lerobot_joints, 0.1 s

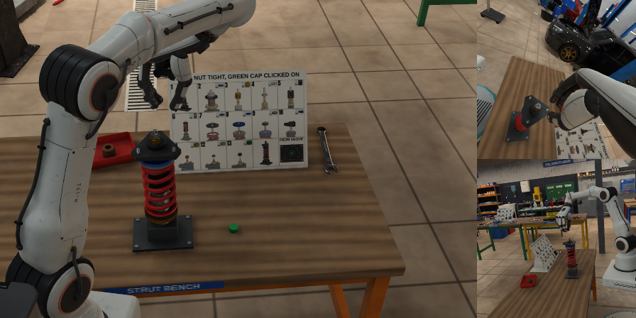R joints 26 17 81 -3 118 -144, 548 -93 1114, -5 5 -100, 20 98 4, 22, tips 21 45 177, 34 88 178, 9 89 178, -14 57 94, -30 55 85. Torso joints 465. Base. Camera -556 -391 1861, 77 9 -63, 13 -99 2
{"j1.pos": 26.1, "j2.pos": 16.7, "j3.pos": 80.9, "j4.pos": -2.5, "j5.pos": 117.9, "j6.pos": -143.7, "grip.pos": 16, "thumb_x.pos": 21.4, "thumb_y.pos": 44.6, "thumb_z.pos": 176.5, "index_x.pos": 33.7, "index_y.pos": 88.0, "index_z.pos": 177.6, "middle_x.pos": 9.0, "middle_y.pos": 88.6, "middle_z.pos": 178.1, "ring_x.pos": -13.7, "ring_y.pos": 56.9, "ring_z.pos": 93.8, "little_x.pos": -30.5, "little_y.pos": 55.5, "little_z.pos": 84.5, "t1.pos": 465.1, "forward.pos": 0.0, "left.pos": 0.0, "turn_left.pos": 0.0}

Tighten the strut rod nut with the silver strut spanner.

{"j1.pos": 26.2, "j2.pos": 16.8, "j3.pos": 80.8, "j4.pos": -2.5, "j5.pos": 118.1, "j6.pos": -143.8, "grip.pos": 17, "thumb_x.pos": 21.2, "thumb_y.pos": 44.8, "thumb_z.pos": 177.0, "index_x.pos": 33.6, "index_y.pos": 87.2, "index_z.pos": 177.8, "middle_x.pos": 8.9, "middle_y.pos": 88.7, "middle_z.pos": 178.0, "ring_x.pos": -13.8, "ring_y.pos": 57.2, "ring_z.pos": 93.6, "little_x.pos": -30.3, "little_y.pos": 55.4, "little_z.pos": 84.9, "t1.pos": 465.1, "forward.pos": 9.0, "left.pos": -26.3, "turn_left.pos": 0.0}
